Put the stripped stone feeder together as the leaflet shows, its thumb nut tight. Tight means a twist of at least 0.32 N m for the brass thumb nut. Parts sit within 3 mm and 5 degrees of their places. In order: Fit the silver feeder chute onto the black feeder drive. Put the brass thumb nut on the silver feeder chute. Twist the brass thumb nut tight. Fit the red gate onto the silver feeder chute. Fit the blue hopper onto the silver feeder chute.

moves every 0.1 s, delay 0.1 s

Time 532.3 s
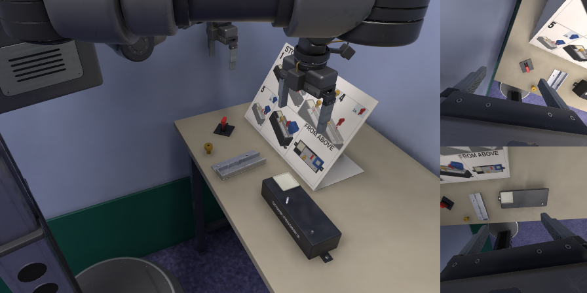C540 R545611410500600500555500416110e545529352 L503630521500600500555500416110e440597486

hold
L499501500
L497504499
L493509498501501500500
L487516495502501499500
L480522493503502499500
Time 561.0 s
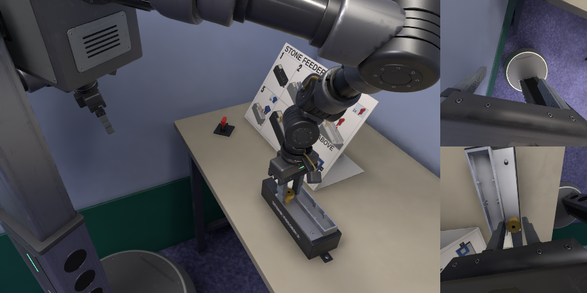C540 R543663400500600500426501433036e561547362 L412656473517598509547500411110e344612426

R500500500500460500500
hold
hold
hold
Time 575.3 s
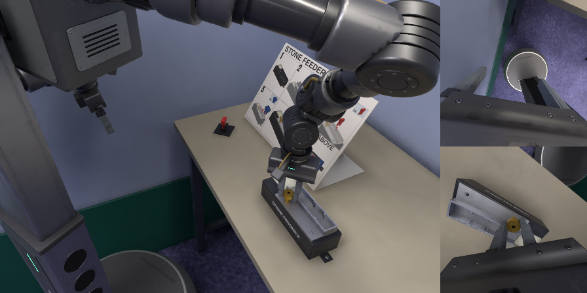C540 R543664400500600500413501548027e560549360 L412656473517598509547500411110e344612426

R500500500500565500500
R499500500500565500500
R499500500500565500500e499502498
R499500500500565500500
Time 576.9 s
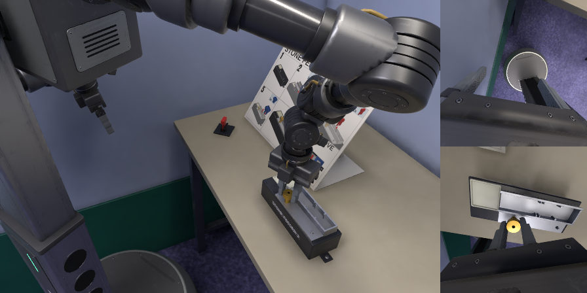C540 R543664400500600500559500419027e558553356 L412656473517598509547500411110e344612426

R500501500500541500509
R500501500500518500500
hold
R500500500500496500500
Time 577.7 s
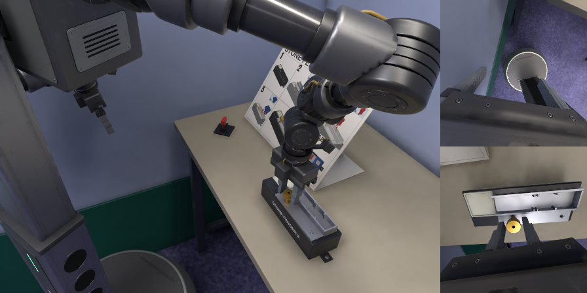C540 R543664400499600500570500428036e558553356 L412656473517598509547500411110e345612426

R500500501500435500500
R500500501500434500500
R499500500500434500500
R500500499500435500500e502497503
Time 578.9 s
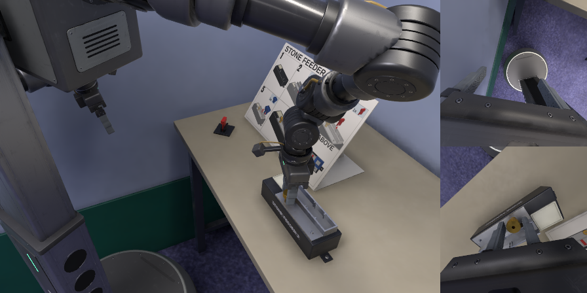C540 R543664400500600500485500599036e560550359 L412656473517598509547500411110e345612425

R500500500500435500500e502497504
R500500500500435500500
R500500500500435500500
R500500500500435500500
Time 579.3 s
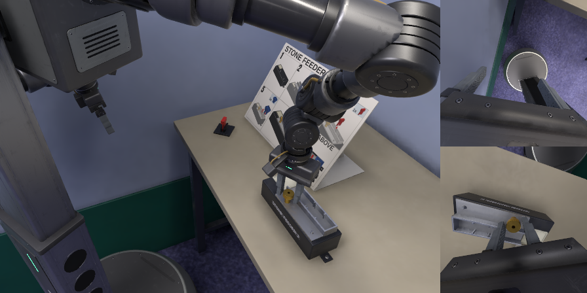C540 R543664400500600499409500542036e561549361 L412656473517598509547500411110e345612425

R500500500501435500500e501496502
R500500500501439500481
R500500500500460500500
R500499501500482500500
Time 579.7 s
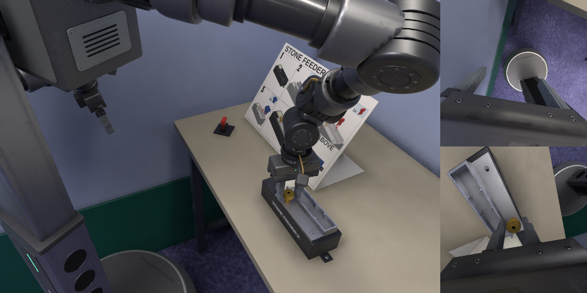C540 R543664400500600500404500472036e561548362 L412656473517598509547500412110e344612426

R500499500
hold
hold
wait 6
R500499500500523500500
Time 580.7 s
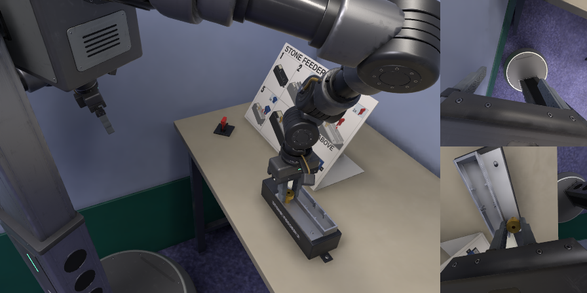C540 R543664400500600500406500465027e561548362 L412656473517598509547500411110e344612426

R500499500500545500500
R500499500500558500500e499502499
R500499500500559500500
R500499500500559500500
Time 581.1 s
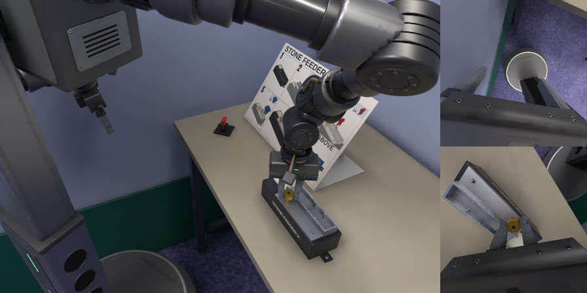C540 R543664400500600500405500531027e561549361 L412656473517598509546500411110e345612426

R500499500500560500500
R500499500500560500500e499501497
R500499500500560500500
R500499500500560500500
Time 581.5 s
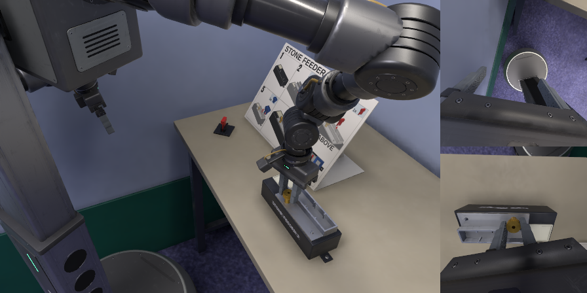C540 R543664400500600500456500590027e560550360 L412656473517598509547500412110e344612426

R500499500500560500500
R500499500500559500500e500500499
R500499500500559500500
R500499500500560500500
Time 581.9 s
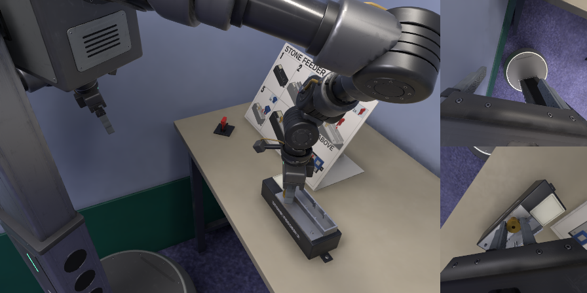C540 R543664400500600500524500597027e560551359 L412656473517598509546500411110e344612426

R500499500500558500500
R500499500500548500500
R500499500500538500500
R500499500500532500500
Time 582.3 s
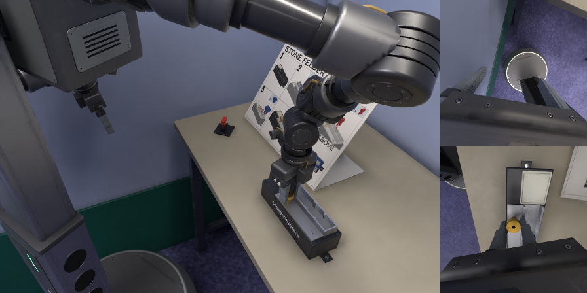C540 R543664400500600500585500553027e559552358 L412656473517598509547500411110e345612425

R500499500500530500500
R500499500500529500500e500499500
R500499500500529500500
R500499500500529500500
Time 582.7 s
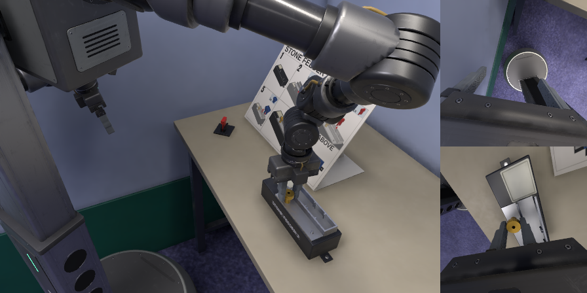C540 R543664400500600500598500520027e559552357 L412656473517598509547500412110e344612426

R500499500500530500500
R500499500500530500500
R500499500500530500500
R500499500500530500500
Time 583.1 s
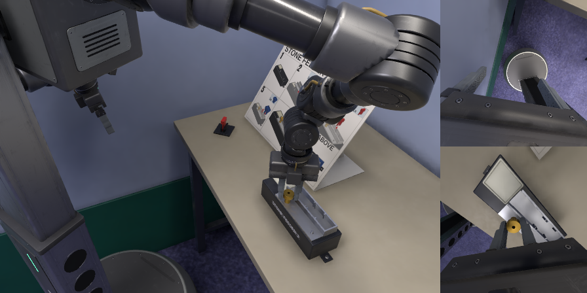C540 R543664400500600500598500481027e558552357 L412656473517598509547500411110e344612426

R500499500500529500500
R500499500500523500500
R500499500500516500500
R500499500500512500500e501498501
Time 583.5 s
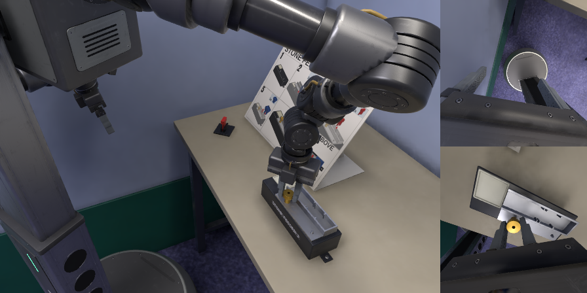C540 R543664400500600500586500448026e558553356 L412656473517598509547500411110e344612426

R500500500500496500500
hold
hold
hold
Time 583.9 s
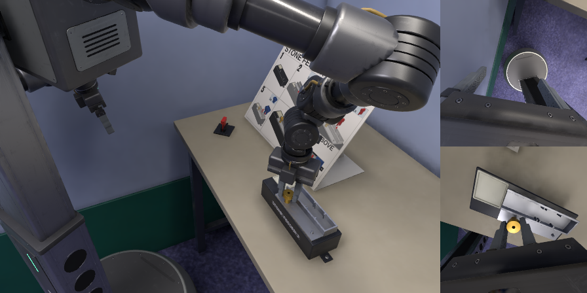C540 R543664400500600500587500450026e558552357 L412656473517598509547500411110e344612426

hold
R500499500500508500500
R500499500500517500500
R500499500500523500500
R500499500500524500500
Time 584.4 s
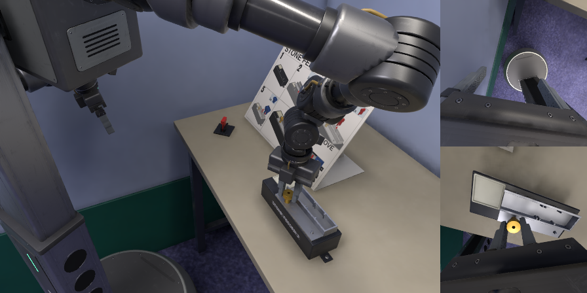C540 R543664400500600500578500437026e558553356 L412656473517598509547500411110e344612426

R500499500500521500500
R500499500500516500500
R500499500500509500500
hold
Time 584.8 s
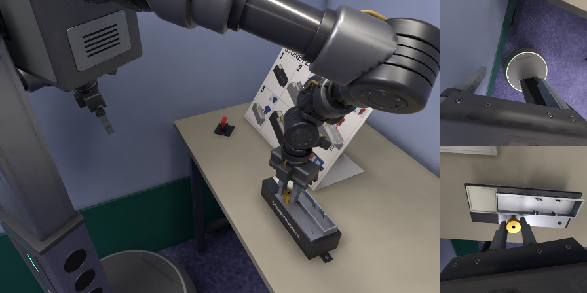C540 R543664400500600500564500423027e558553356 L412656473517598509547500411110e344612426

hold
R500499500500502500515
hold
hold
hold
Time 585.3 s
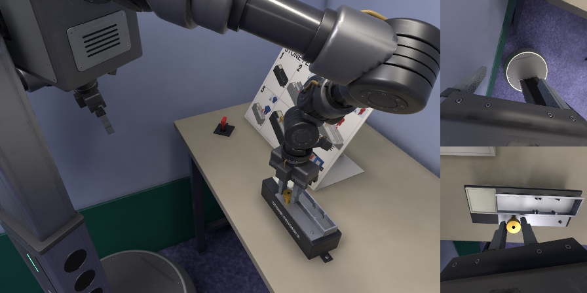C540 R543664400500600500562500422042e558553356 L412656473517598509547500411110e344612426

R499499500
R500492500
R499484503500498500500
R495481513500492500500
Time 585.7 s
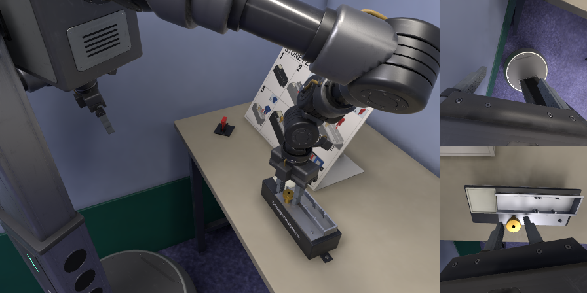C540 R543662400500600500562500422042e558551355 L412656473517598509547500411110e344612426

R488483527500484500504
R483491543500475500500
R479498553500468500500
R477504559500465500500
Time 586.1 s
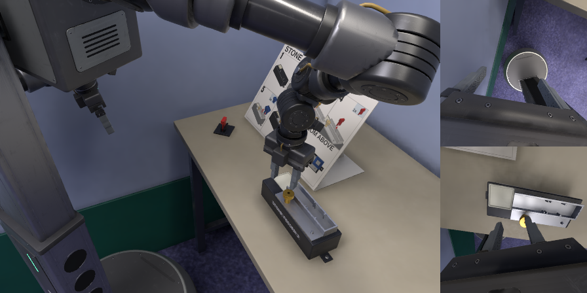C540 R540657409500600500576500435046e560553362 L412656473517598509547500411110e344612426

R476506561500464499500
R475507561499463499500e495518571
R475507561500462500500e491513571
R475506561500463500500
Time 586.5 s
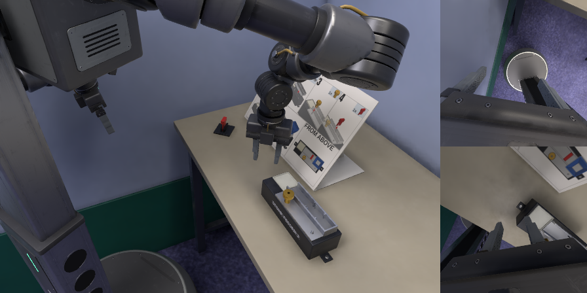C540 R531659433500600500598500478046e560561387 L412656473517598509547500412110e344612426

R475507561500464500500
R475506562500463500500
R475507561500463500500
R475506561501463499500
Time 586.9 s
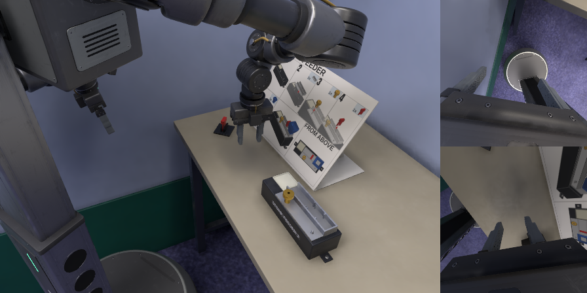C540 R520662460500600500594500534046e551566419 L412656473517598509547500411110e344612426

R475507560501463499504
R476506560500464500500e464496558
R477506558500465500500e461494555
R480505551500469500497
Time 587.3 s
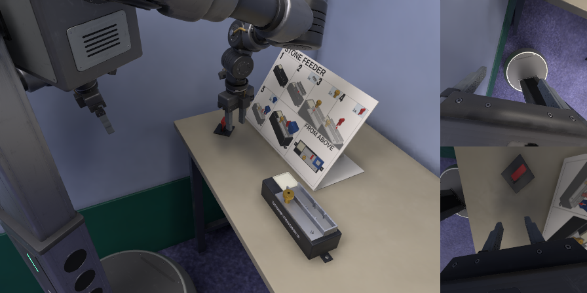C540 R511665483500600500567501574050e537565441 L412656473517598509546500411110e344612426

R483505542501475499500
R488506529501482499500
R493507518501489500500
R497505508500495500500
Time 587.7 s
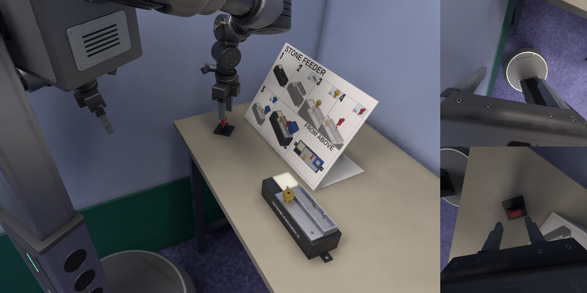C540 R505667498500600500540500592047e526565453 L412656473517598509547500411110e344612426

hold
hold
R500500500501500500500
R500500500
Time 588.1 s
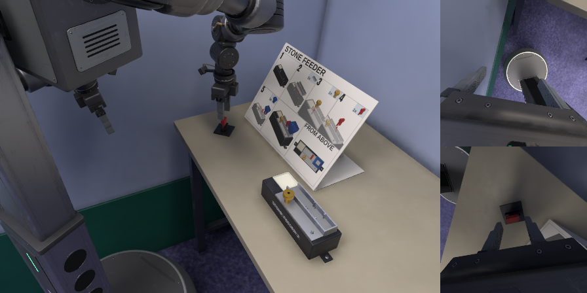C540 R505668500500600500538500593047e525565453 L412656473517598509547500411110e344612426

hold
R500504499
R500512497499499500500
R499519496499498499500
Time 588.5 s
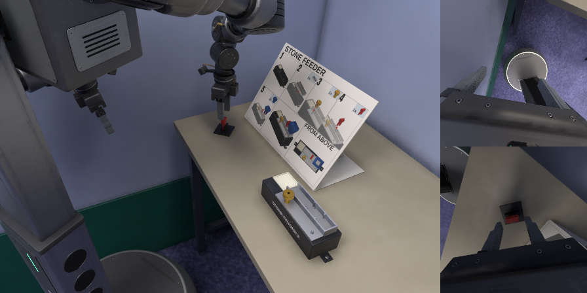C540 R505669500500600501537499593047e525566453 L412656473517598509547500411110e344612426

R499522497
R499518499500499500492
R501510500
R501504500500500500472
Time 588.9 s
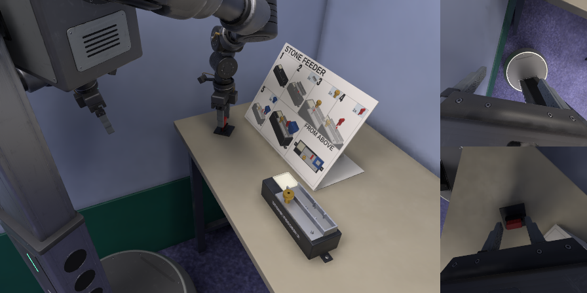C540 R504677499500600499536500593047e521570453 L412656473517598509547500411110e344612426

R500501500
hold
hold
hold
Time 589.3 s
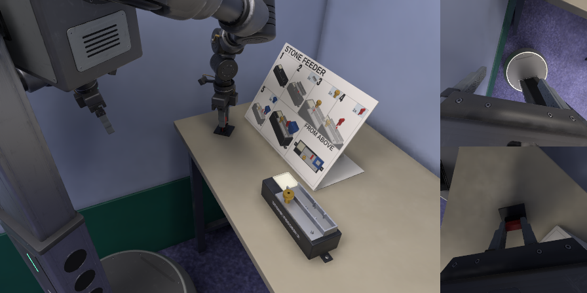C540 R505677499501600500536500593029e521571453 L412656473517598509547500411110e344612426

hold
R500491500
R501481498500499500500
R506473488500492500500
R513471474500484500500
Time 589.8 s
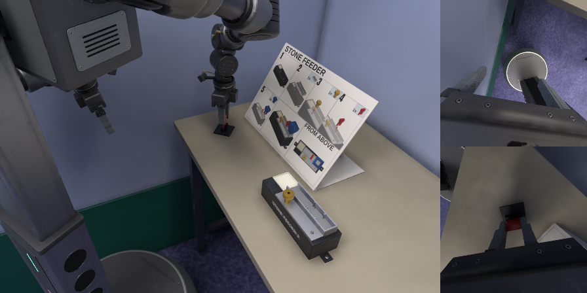C540 R505671497501600500532500595029e526567452 L412656473517598509547500411110e344612426

R521472459500474500500e545471475
R526474449499468501500
R529477442499463501500
R530480441499462501500
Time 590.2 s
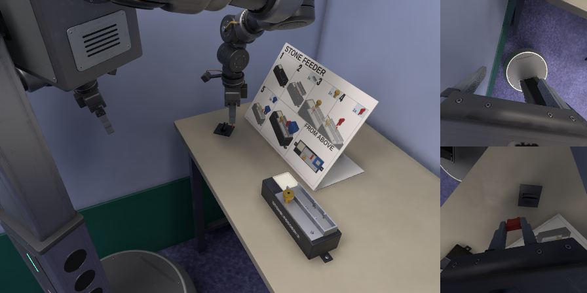C540 R513662482501600500500500600029e539558444 L412656473517598509547500412110e344612426

R531484439499461500500
R531488439499461500500
R531492438499460501500e530479449
R531493439500460501500e527484441
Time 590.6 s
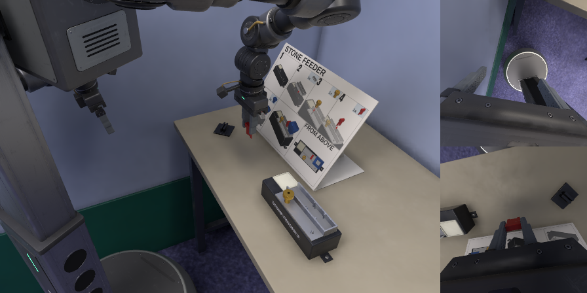C540 R526656456501600500443500582029e557547420 L412656473517598509547500411110e344612426

R531494438500460501500e523490434
R530494438500461500500e518495428
R531494438500460500500e512494427
R531494439500460500500e507492425
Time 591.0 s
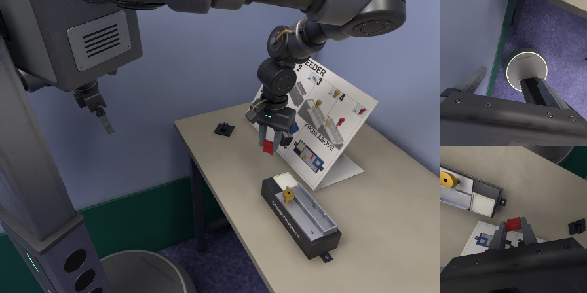C540 R536654435500600500412500548029e563544400 L412656473517598509546500411110e344612426

R531494438500460500500e501491423
R530495440500461500500e496489427
R529497442500462500500e492488435
R527500447500465500500e489491444
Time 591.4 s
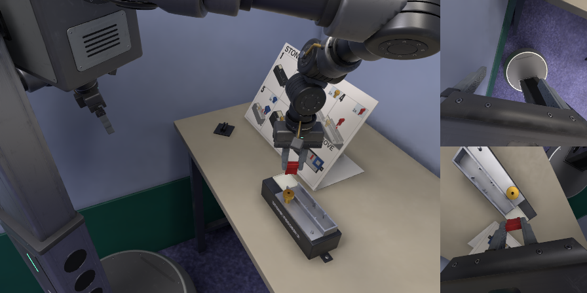C540 R549651408500600500400500491029e563539365 L412656473517598509547500412110e344612426

R521506458500472500500e489498458
R517511469499479500500e492502474
R510512482500487500500
R504510493500494499500
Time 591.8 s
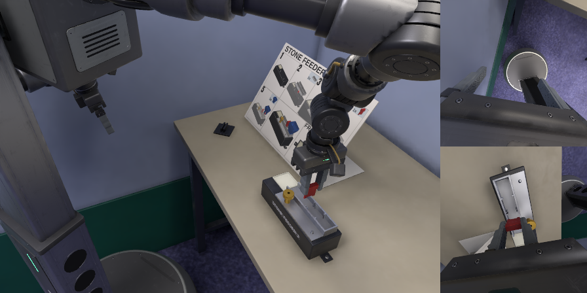C540 R555654395499600500407499463029e560539353 L412656473517598509547500412110e344612426

R501506499
hold
hold
R499500500
hold
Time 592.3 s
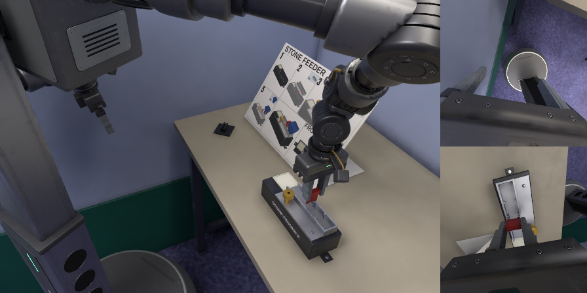C540 R556656394501600500408500460029e560540353 L412656473517598509547500411110e344612426

hold
hold
R499501501
hold
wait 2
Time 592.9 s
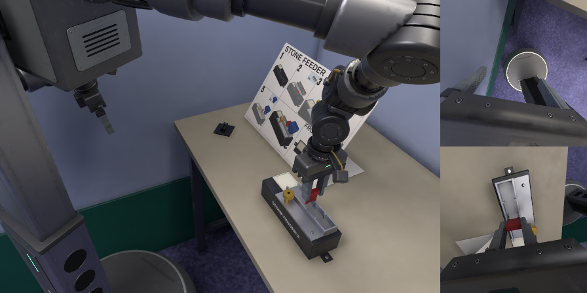C540 R556657394500600500408500460029e560540353 L412656473517598509547500411110e344612426

R500500500
R501502499498500500500
R502503499497499499500
R502505499497499499500
R501505500
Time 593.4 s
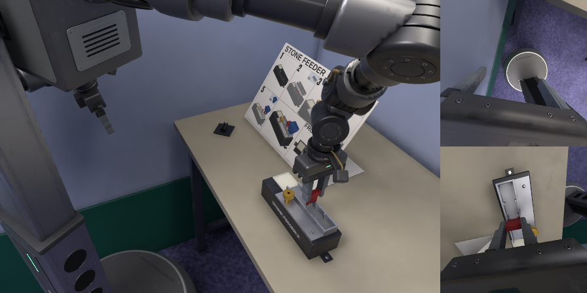C540 R556657394501600498409500459029e560541355 L412656473517598509547500411110e344612426

R500506500
R499506500
R500506500
R500506500
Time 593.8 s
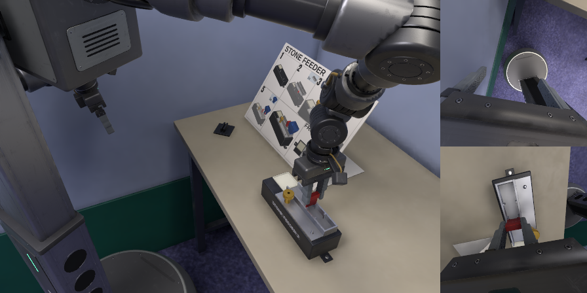C540 R556660394501600497409500459029e561542357 L412656473517598509547500411110e344612426

R500506500
R500506500
R500505500
R500505500
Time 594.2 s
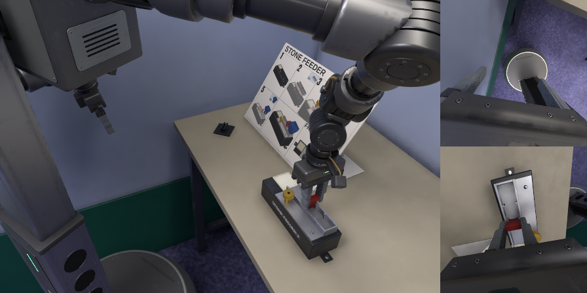C540 R556662394501600497409500459029e561543358 L412656473517598509547500411110e344612426

R500500500
R500499500
hold
hold
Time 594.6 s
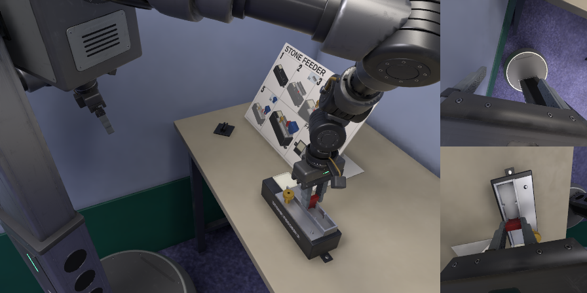C540 R556662394501600497409500459029e561544358 L413656473517598509547500411110e344612426

hold
hold
R500500500500500500515
R500500500
